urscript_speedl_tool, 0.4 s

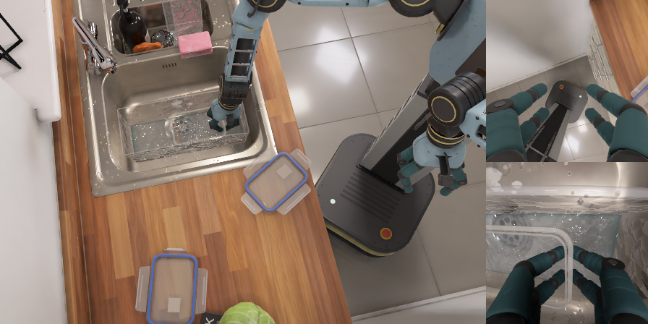R -67 1197 528, -20 98 -4, 96 20 21, 0, tips 18 -6 130, 19 9 131, -19 9 131, -19 -6 131. L 357 809 233, 11 94 -33, -98 16 13, 49, tips 19 32 130, 19 -33 131, -19 -33 131, -19 33 131. Camera 1972, 0 95 32, 100 0 0

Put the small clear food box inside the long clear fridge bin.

speedl(in_tool([-0.001, 0.002, 0.000, 0.00, 0.00, 0.00]), a=5) # right
rq_move(177) # right
set_thumb([0.000, -0.048, 0.001]) # right
set_index([0.000, 0.046, 0.001]) # right
set_middle([0.000, 0.043, -0.001]) # right
set_ring([0.000, -0.049, 0.002]) # right
speedl(in_tool([0.000, 0.000, 0.000, 0.00, 0.00, 0.00]), a=5) # left
rq_move(141) # left
set_thumb([0.000, 0.000, 0.000]) # left
set_index([0.000, 0.000, 0.000]) # left
set_middle([0.000, 0.000, 0.000]) # left
set_ring([0.000, 0.000, 0.000]) # left
